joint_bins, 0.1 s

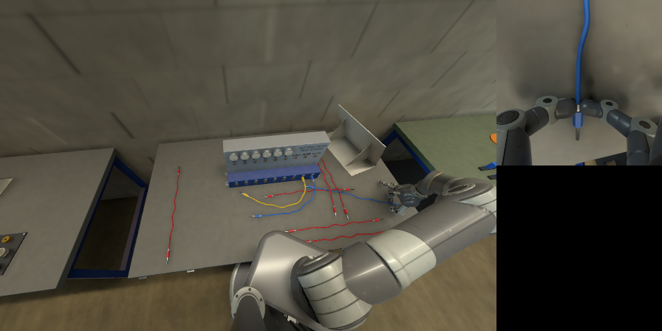R joints 44 71 13 62 -29 54 -55, 631 -412 804, 5 1 -100, 98 19 5, 2, tips 0 -15 157, 30 123 159, 0 11 160, -30 121 160. Torso joints 840. Base. Head 24 56. Camera 5 185 1697, 51 22 -83, 40 -92 0

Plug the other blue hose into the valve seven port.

128 126 128 129 128 129 128 0 128 128 128 128 127 129 128 128 128 128 127 129 128 128 128 128 128 128
